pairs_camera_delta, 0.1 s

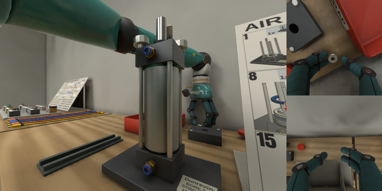R 500 -137 148, 20 94 28, 83 -1 -56, 33, tips 0 -26 145, 12 24 146, -12 24 146. L 219 106 421, 0 100 0, -33 0 95, 33, tips 0 25 146, 12 -25 146, -12 -24 147. Base. Head 34 0. Camera 128, 0 -100 0

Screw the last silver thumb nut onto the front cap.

R: position x=+0 y=+0 z=+0 grip=+1 thumb thumb_x=+0 thumb_y=+0 thumb_z=+0 index index_x=+0 index_y=+0 index_z=+0 middle middle_x=+0 middle_y=+0 middle_z=+0 | L: position x=+0 y=+5 z=-1 thumb thumb_x=+0 thumb_y=+0 thumb_z=-1 index index_x=+0 index_y=+0 index_z=+0 middle middle_x=+0 middle_y=-1 middle_z=+0 | base forward=+0 left=+0 turn_left=+0.0
